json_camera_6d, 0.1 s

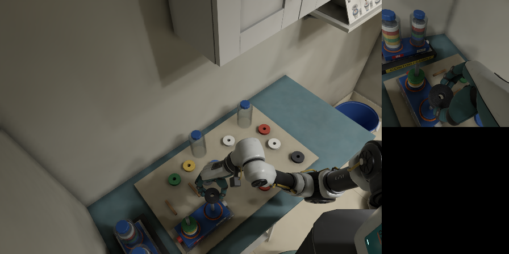R 69 220 971, 2 81 59, -94 -18 28, 43, tips 14 16 124, 23 75 125, 6 74 125, -10 41 57, -21 40 52. Base. Camera 1965, -12 -59 -80
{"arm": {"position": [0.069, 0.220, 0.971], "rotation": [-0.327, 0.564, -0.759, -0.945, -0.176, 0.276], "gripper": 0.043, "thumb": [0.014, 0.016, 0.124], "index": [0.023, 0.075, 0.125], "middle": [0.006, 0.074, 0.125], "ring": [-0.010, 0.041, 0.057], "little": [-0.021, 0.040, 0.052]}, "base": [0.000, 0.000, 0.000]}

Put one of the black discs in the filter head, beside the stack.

{"arm": {"position": [0.066, 0.223, 0.976], "rotation": [-0.326, 0.565, -0.758, -0.945, -0.178, 0.273], "gripper": 0.028, "thumb": [0.015, 0.031, 0.122], "index": [0.023, 0.067, 0.124], "middle": [0.006, 0.067, 0.124], "ring": [-0.011, 0.042, 0.056], "little": [-0.021, 0.041, 0.051]}, "base": [0.000, 0.000, 0.001]}
